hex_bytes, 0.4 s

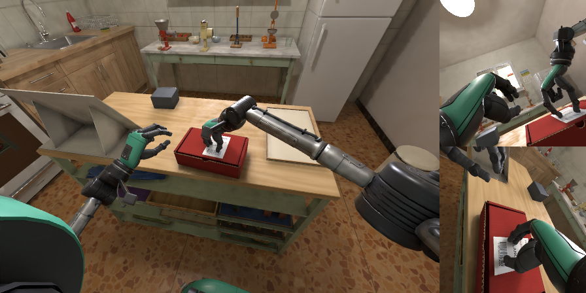R -34 428 433, 0 100 1, -67 -1 74, 31, tips 15 25 124, 24 69 125, 6 72 127, -10 40 66, -22 39 60. L -178 352 396, 59 35 73, -12 93 -35, 14, tips 15 -33 124, 24 -62 125, 7 -61 125, -10 -40 66, -21 -39 60. Base. Head 18 40. Camera 1338, -2 71 71, 100 3 0

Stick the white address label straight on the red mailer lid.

8EF7797FA800800800AED8008008008008008007F87EE7F9800800800800800800800800800800800800DC3800800800800800800800800800800800800800800800800800800800800
